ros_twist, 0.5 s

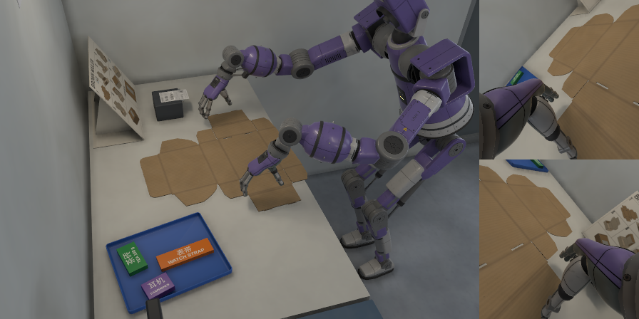R 692 -246 65, -10 -13 -99, 93 33 -14, 96, tips 15 -12 123, 21 106 124, 4 106 125, -12 107 122. L 657 227 65, -12 11 -99, -97 18 14, 96, tips 15 12 123, 21 -106 124, 4 -106 125, -13 -107 122. Base. Camera 1015 1231 1063, -21 -74 -64, -96 27 0

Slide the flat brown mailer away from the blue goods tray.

right_twist: {linear: {x: 0.000, y: -0.004, z: -0.076}, angular: {x: 0.00, y: 0.00, z: 0.00}}
right_gripper: {position: 0.096}
right_thumb: {thumb_x: 0.000, thumb_y: 0.000, thumb_z: 0.000}
right_index: {index_x: 0.000, index_y: 0.000, index_z: 0.000}
right_middle: {middle_x: 0.000, middle_y: 0.000, middle_z: 0.000}
right_ring: {ring_x: 0.000, ring_y: 0.000, ring_z: 0.000}
left_twist: {linear: {x: 0.002, y: -0.001, z: -0.077}, angular: {x: 0.00, y: 0.00, z: 0.00}}
left_gripper: {position: 0.096}
left_thumb: {thumb_x: 0.000, thumb_y: 0.000, thumb_z: 0.000}
left_index: {index_x: 0.000, index_y: 0.000, index_z: 0.000}
left_middle: {middle_x: 0.000, middle_y: 0.000, middle_z: 0.000}
left_ring: {ring_x: 0.000, ring_y: 0.000, ring_z: 0.000}
cmd_vel: {linear: {x: 0.000, y: 0.000}, angular: {z: 0.000}}
